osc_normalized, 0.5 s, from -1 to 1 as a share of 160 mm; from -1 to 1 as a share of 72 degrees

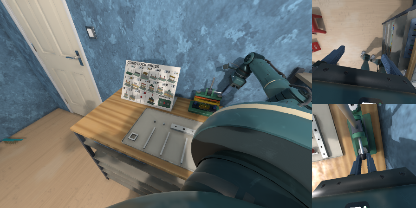R 250 -753 987, 27 12 -96, 44 -90 0, 17. L 365 301 1076, 17 3 -98, 17 -99 0, 110. Base. Head -42 38. Camera 93 -58 1358, 58 -53 -62, -67 -74 0

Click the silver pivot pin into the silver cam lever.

[0.061, 0.030, 0.001, 0.000, 0.000, 0.000, 1.00, 0.000, 0.000, 0.000, 0.000, 0.000, 0.000, -0.99, 0.000, 0.000, 0.000, 0.000, 0.000]
